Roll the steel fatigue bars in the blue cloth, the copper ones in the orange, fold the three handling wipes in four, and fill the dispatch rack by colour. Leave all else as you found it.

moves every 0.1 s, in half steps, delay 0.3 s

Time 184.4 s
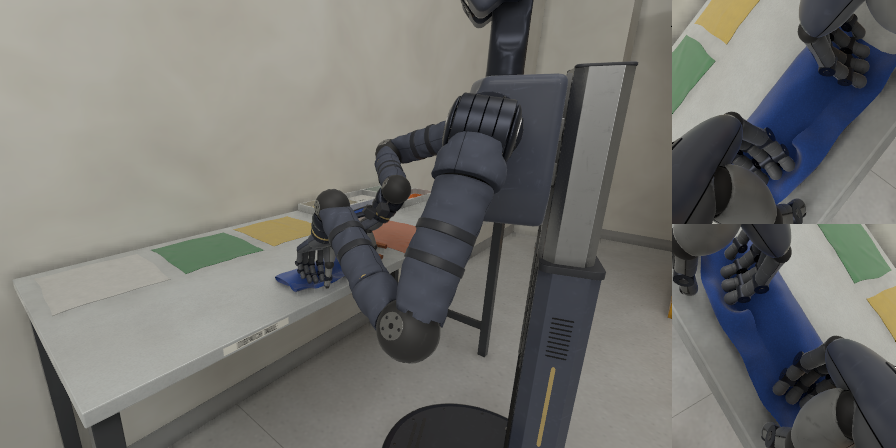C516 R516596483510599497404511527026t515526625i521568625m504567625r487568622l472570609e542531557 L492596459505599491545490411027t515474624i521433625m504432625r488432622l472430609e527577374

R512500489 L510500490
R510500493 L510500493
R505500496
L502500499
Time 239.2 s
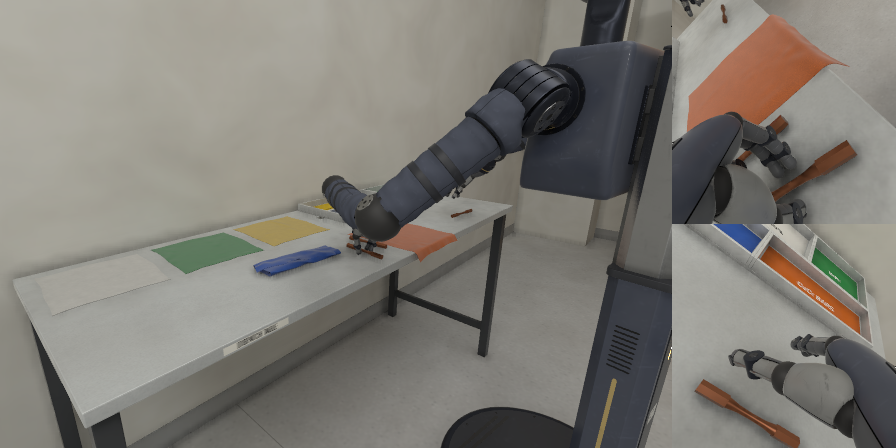C516 R629584625500600500435500576063t570544613i525619618m506625623r487571615l469576604e703495569 L520597515500600500427500432028t515475625i524431625m506432626r490460566l479461559e521548426

Rt493494498r500500496l502500495
Rr500500498l501501496
Rt498504501i500492502m500496500 Lt500495500i500504500m500505500
R500504500t499513502i500483502m500488500 Lt500494500m500506500
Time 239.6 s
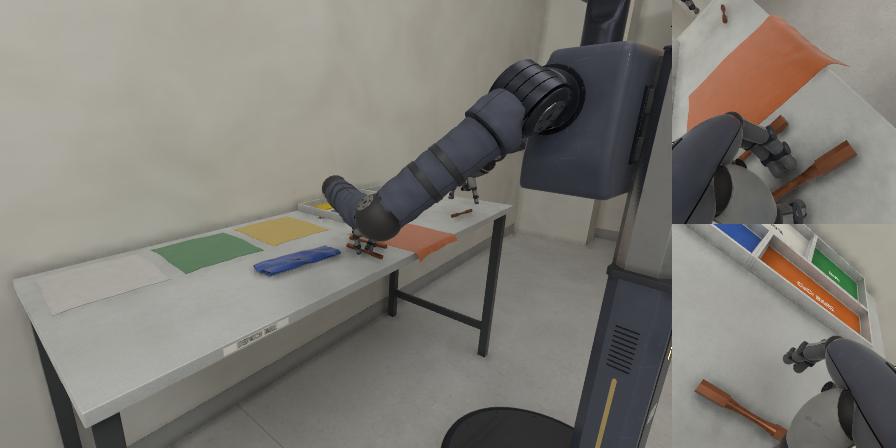C516 R629584625500600500435500576096t517489623i524607624m506606625r490540568l478538564e703495569 L520597515500600500427500432028t515475625i524431625m506432626r490460566l479461559e521548426

R500506500t500514501m500488500 Lt500494500i500505500m500506500
R499508498t500511501i500489500m500488500 Lt500495500i500505500m500506500
R499508498t500506500i500490500m500488500 Lt500495500i500505500m500506500
R500508500i500490500m500488500 Lt500495500i500505500m500506500
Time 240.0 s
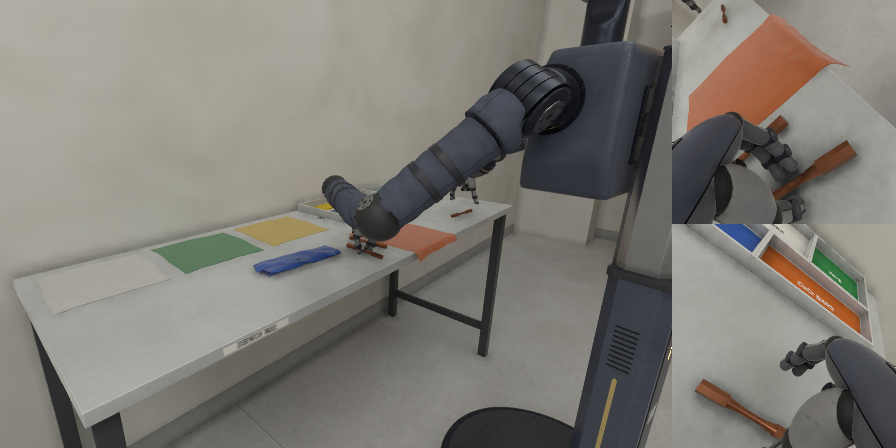C516 R629584625500600500435500576087t515495624i524594626m506599625r490540566l479539560e703495569 L520597515500600500427500432019t515470625i524435625m506437626r490460566l479461559e521548426

R501510502t500501498i500490500m500488500 Lt500495500i500505500m500506500
R500510500t500507499i500489500m500488500 L498500501t500494499i500505500m500504499
R500512500t500510500i500488500m500488500 Lt500500499i500505500m500501499
R500512500t500511500i500494500m500495500
